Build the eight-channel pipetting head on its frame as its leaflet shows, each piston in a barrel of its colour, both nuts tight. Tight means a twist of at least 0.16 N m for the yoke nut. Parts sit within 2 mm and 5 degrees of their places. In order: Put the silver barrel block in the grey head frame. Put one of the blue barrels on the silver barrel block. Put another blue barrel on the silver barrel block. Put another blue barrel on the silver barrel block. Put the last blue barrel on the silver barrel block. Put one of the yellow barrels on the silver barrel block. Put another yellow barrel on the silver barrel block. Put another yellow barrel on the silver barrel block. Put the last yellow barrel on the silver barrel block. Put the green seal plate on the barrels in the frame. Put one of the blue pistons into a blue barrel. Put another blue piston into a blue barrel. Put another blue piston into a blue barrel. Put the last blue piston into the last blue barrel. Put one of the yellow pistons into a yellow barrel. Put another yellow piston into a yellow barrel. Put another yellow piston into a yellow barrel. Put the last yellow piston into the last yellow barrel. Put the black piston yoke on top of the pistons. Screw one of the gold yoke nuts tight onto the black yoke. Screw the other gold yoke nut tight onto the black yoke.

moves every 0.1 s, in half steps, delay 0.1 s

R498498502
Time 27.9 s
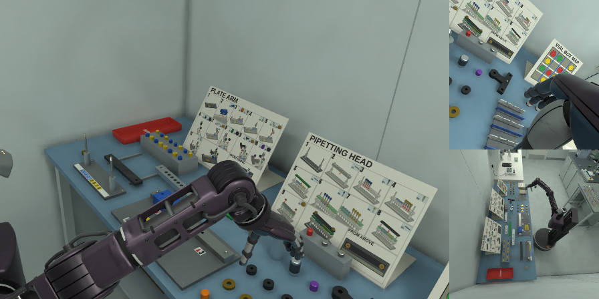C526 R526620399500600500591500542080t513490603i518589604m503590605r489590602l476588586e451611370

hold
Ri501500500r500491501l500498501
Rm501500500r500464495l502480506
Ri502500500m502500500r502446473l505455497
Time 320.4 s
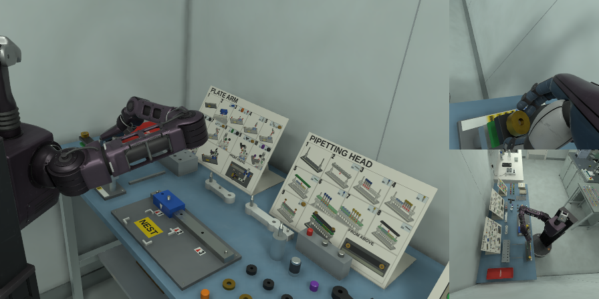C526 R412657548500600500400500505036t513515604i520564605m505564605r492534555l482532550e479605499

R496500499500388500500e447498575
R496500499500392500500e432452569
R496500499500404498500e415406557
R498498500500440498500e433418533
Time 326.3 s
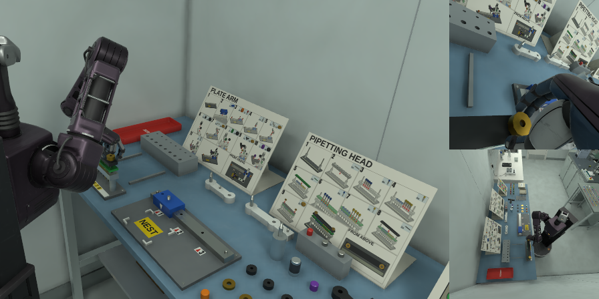C526 R412657548500600500599500513033t512517605i520562605m506563605r492535548l482534544e424566516

R500500500500390500500r500500504l500499503e589508472
R498500500500390500500r500500503
R498500502500390502500l500500501e620532464
R498498500500390500500r500500502l500500501e641562459
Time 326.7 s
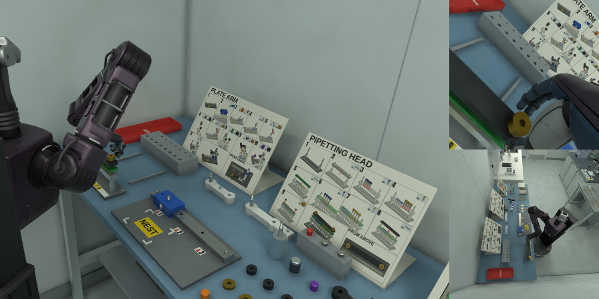C526 R412657548500600499562500579036t512515605i520564605m506564605r492534553l482533547e439566509

R498500500502388500500e652588451
R502500500502390500500r500500502l500500501e634592440
R502500502500392500500l501500501e600574437
R500500500500396500500l501500501
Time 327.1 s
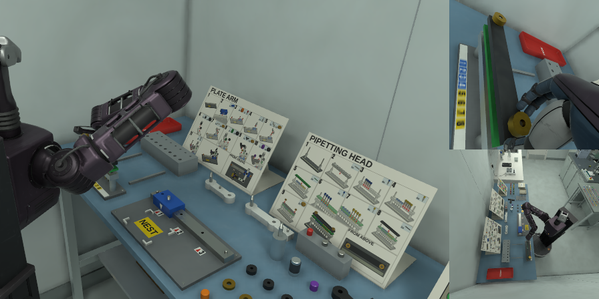C526 R412657548501600500489501599036t512515605i520564605m506564605r492534555l482533548e466580500

R498500502500406502500r500500501l501500501
R497498504500420502500l500500501e523522481
R497498506502426502500e533558497
R499500504500420502500e541598510
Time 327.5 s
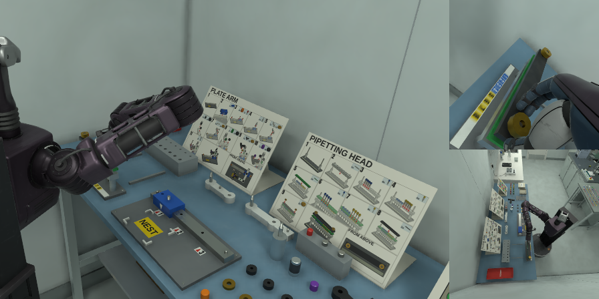C526 R412657548501600500433501574036t512515605i520564605m506564605r492534556l482533550e475587492

R502500500500410500500
R500500500500400500500
R496500499500392500500
R494500499500390500500
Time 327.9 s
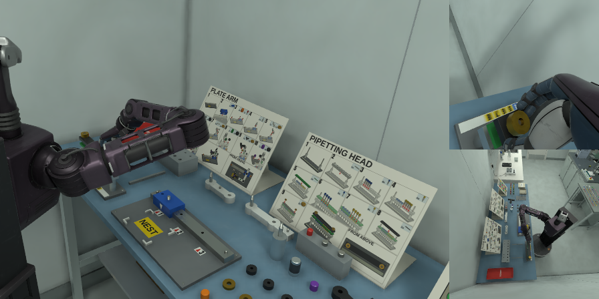C526 R412657548500600500402500520036t512515605i520564605m506564605r492534556l482533550e480603496

R496500499500386500500e461528573
R498500500500390500500e445492575
R496502499500394500500e428438567
R496500499500410498500e416400551
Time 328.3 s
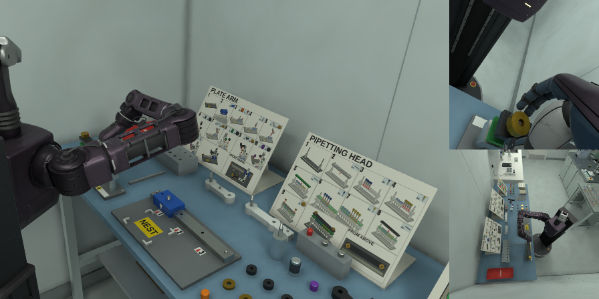C526 R412657548499600500416499446036t512515605i520564605m506564605r492534556l482533550e473609510

R498498500500450498500e440422526
R500498500502482498500
hold
R500500498
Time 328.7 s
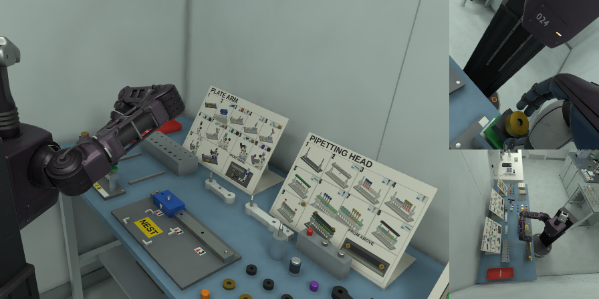C526 R412657548499600500437500422036t512515605i520564605m506564605r492534556l482533550e461595517

Rt500504500i500496500m500497500
Rm500496500
R498498500t501506499m500497499r500500499
Rt500505500i500495500m500495500r500499500
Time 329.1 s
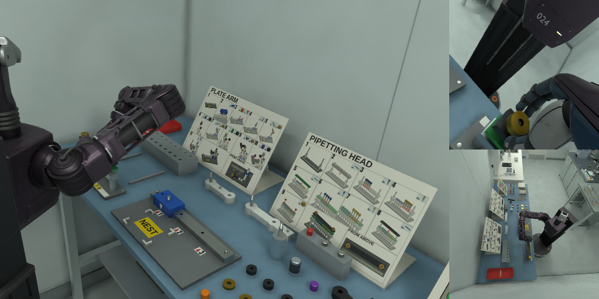C526 R412657548500600500437500422030t512518605i520561605m505561605r492534556l482533550e461595517

Rt500504500i500495500
Ri500495500m500496501
R498500498500502500500t500504500i500499500m500501500
R498500500500534500500t500502499i500498499m500499499r500501500e517492480
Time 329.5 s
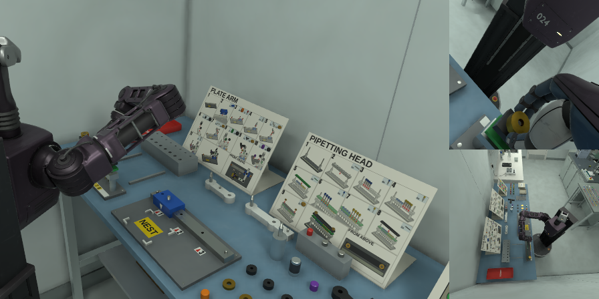C526 R412657548500600500437500422023t512521605i520557606m506557606r492533556l482533550e462595517

R498500500500576500500t501508498i499495498m500497498r500501498l500500499e545500454
R498500498500604500500t502512497i499492498m500493498r500500497l501500498e568522435
R498500498500612500500t502512497r500500497e571528425
R498498498500614500500t503512497l501500498e557516425
